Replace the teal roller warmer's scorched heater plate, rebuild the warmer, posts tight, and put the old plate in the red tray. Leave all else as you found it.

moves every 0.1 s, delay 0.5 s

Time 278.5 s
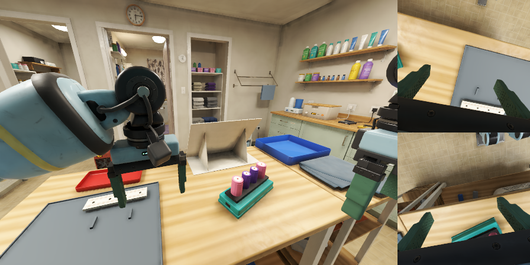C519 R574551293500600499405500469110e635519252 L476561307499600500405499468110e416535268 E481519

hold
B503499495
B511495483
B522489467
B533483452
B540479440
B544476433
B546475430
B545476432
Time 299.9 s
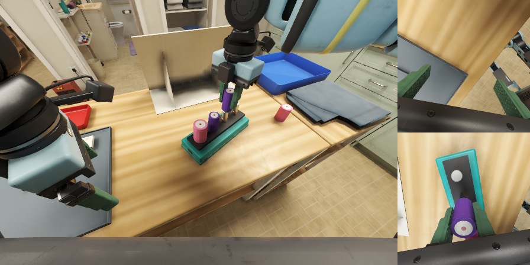C551 R522566327501600500566500425032e588516287 L453566271500600499566499425110e377515265 E500551

R549501508e530502485
R549501508
R549502509
R548505510
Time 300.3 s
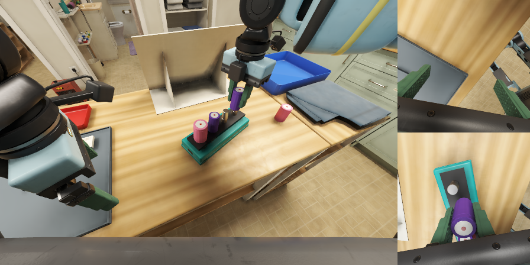C551 R531566328500600501566500425032e593517285 L453566271500600499566499425110e377515265 E500551

R543511509e521509487
R534522506e517511490
R524532504500501500500e513515494
R516541503e510516496
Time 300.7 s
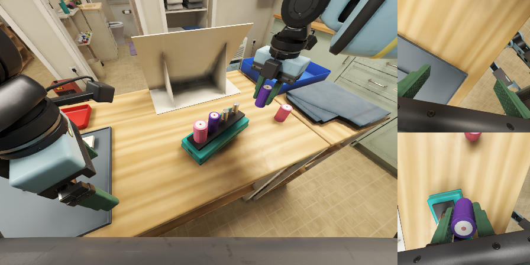C551 R552566332500600500566500425032e606519279 L453566271500600499566499425110e377515265 E500551

R512545503
R509540502
R506530501
R503519501
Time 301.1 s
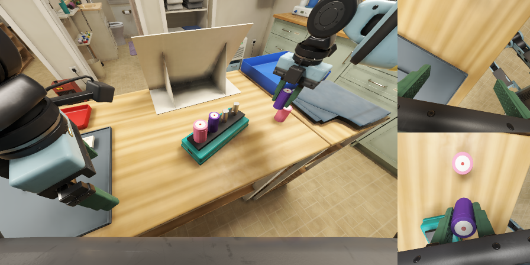C551 R569573335500600500566500424032e615523274 L453566271500600499566499425110e377515265 E500551

R501512501
R500505501
hold
hold
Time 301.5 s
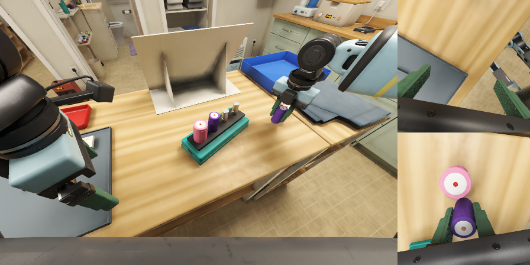C551 R574592336500600500565500424032e618532273 L453566271500600499566499425110e377515265 E500551

R500502500500500500517
hold
R500501500
hold
R500495500
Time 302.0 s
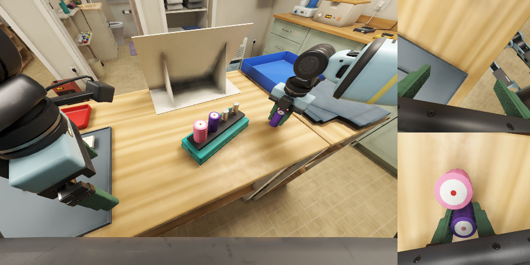C551 R574595336500600501565500424032e619534273 L453566271500600499566499425110e377515265 E500551

R500488500
R500477500
R499466500e498483498
R497458498500500500503
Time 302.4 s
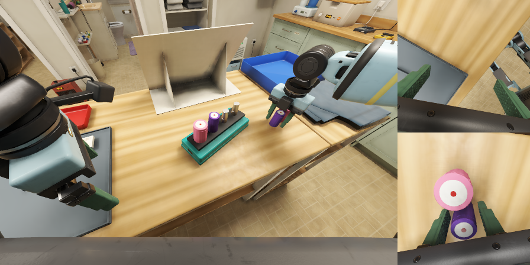C551 R574595336500600501565500424049e619534273 L453566271500600499566499425110e377515265 E500551

R492453497
R486455496
R480462494
R472473492e487483505
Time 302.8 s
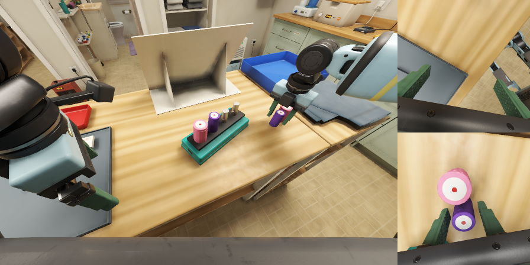C551 R574590336500600501565500424049e619532273 L453566271500600499566499425110e377515265 E500551

R462485489e483486509
R455494487500499500505e481490511
R453498486e479494513
R453499486500500500497e478493512
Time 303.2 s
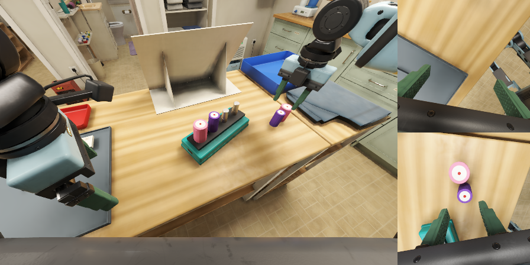C551 R570569335500600501565501424052e615522273 L453565271500600499566499425110e377515265 E500551

R452500486e475494513
R451500486e471494514
R451500486e469493513
R452500485e469493511
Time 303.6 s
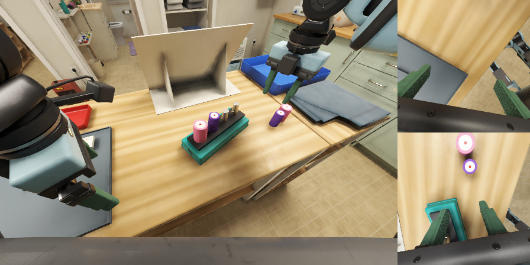C551 R553563330500600501566500425057e608518278 L453566271500600499566499425110e377515265 E500551

R455500486e469495510
R463500488e473496508
R473500492e480497505
R484500496
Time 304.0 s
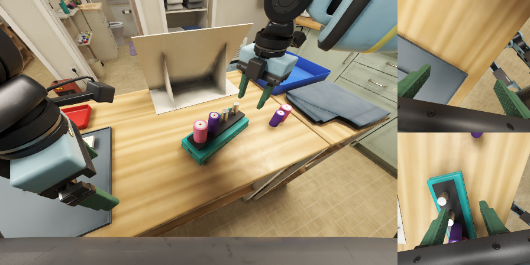C551 R535563325501600501565500424054e599516282 L453566271500600499566499425110e377515265 E500551

R494500498
hold
hold
hold
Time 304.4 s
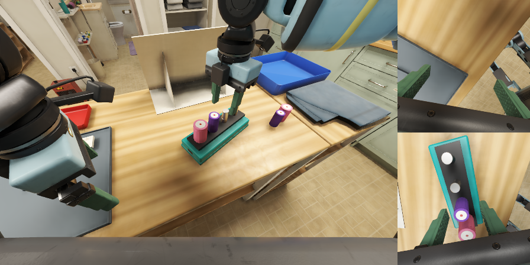C551 R515563319501600501565500424054e584513287 L453566271500600499566499425110e377515265 E500551

R500509500500499500503
R499518499
R500522500500500500496
R501522501
